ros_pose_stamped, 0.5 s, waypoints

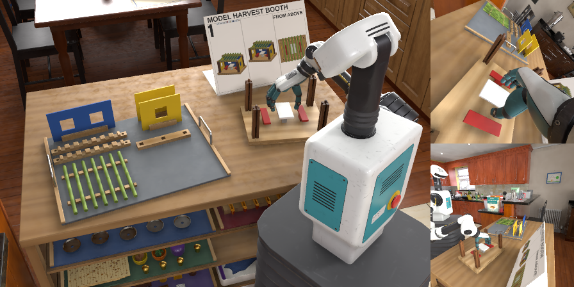R 485 -398 78, 0 5 -100, 61 80 4, 68, tips 15 5 125, 21 88 125, 4 89 125, -13 89 122, -28 89 109. Base. Camera -365 734 1076, 56 -53 -64, -69 -72 -2
pose: {position: {x: 0.4855, y: -0.3981, z: 0.0784}, orientation: {x: -0.319, y: -0.947, z: -0.023, w: 0.007}}
gripper: {position: 0.0685}
thumb: {thumb_x: 0.0155, thumb_y: 0.0050, thumb_z: 0.1245}
index: {index_x: 0.0207, index_y: 0.0884, index_z: 0.1253}
middle: {middle_x: 0.0045, middle_y: 0.0885, middle_z: 0.1249}
ring: {ring_x: -0.0126, ring_y: 0.0889, ring_z: 0.1219}
little: {little_x: -0.0276, little_y: 0.0889, little_z: 0.1093}
base: {forward: 0.0000, left: 0.0000, turn_left: 0.000}

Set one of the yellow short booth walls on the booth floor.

pose: {position: {x: 0.4845, y: -0.3988, z: 0.2046}, orientation: {x: -0.319, y: -0.947, z: -0.023, w: 0.007}}
thumb: {thumb_x: 0.0156, thumb_y: 0.0043, thumb_z: 0.1244}
index: {index_x: 0.0207, index_y: 0.0889, index_z: 0.1252}
middle: {middle_x: 0.0045, middle_y: 0.0892, middle_z: 0.1250}
ring: {ring_x: -0.0126, ring_y: 0.0897, ring_z: 0.1218}
little: {little_x: -0.0280, little_y: 0.0906, little_z: 0.1092}
base: {forward: 0.0000, left: 0.0000, turn_left: -0.001}
